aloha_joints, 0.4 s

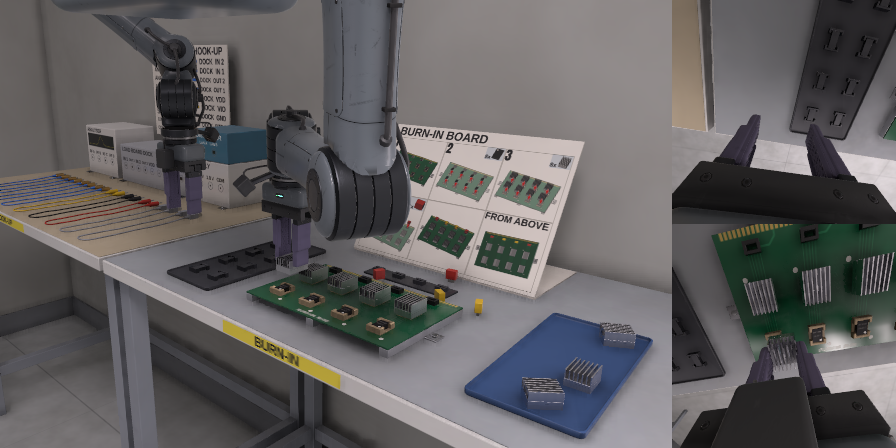R joints 1 3 -61 100 13 -98 48, 250 71 84, 0 0 -100, 0 -100 0, 33. L joints 76 80 -122 126 -51 -27 -53, 240 372 123, 0 0 -100, 0 -100 0, 60. Torso joints 629. Base. Camera -408 -631 403, 71 65 -26, 68 -74 1
[1.324, 1.396, -2.138, 2.197, -0.886, -0.473, -0.928, 0.64, 0.010, 0.047, -1.056, 1.750, 0.220, -1.717, 0.840, 0.35, 0.629, 0.000, 0.000, 0.000]

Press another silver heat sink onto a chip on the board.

[1.324, 1.397, -2.137, 2.197, -0.886, -0.471, -0.929, 0.64, 0.016, 0.010, -1.081, 1.661, 0.225, -1.663, 0.860, 0.00, 0.629, 0.000, 0.000, 0.000]
